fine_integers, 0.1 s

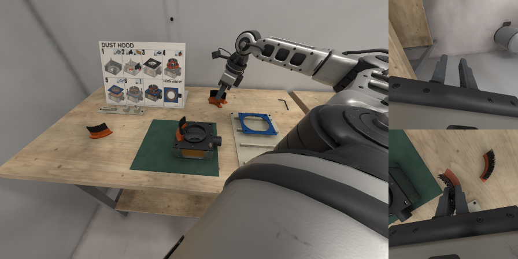R 378 -476 111, 29 11 -95, 38 -93 1, 9. L 358 253 148, 0 0 -100, -36 93 0, 24. Base. Head -44 45. Camera 98 -57 402, 51 -49 -71, -70 -72 0
37847,-47555,11146,-29928,-5869,-4820,931,35761,25290,14756,-5766,30872,7,2382,0,0,0,-7708,7849

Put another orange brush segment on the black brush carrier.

37098,-42378,11879,-29266,-7458,-4781,0,35753,25308,14751,-5758,30885,17,2382,0,-1,-2,-7702,7850
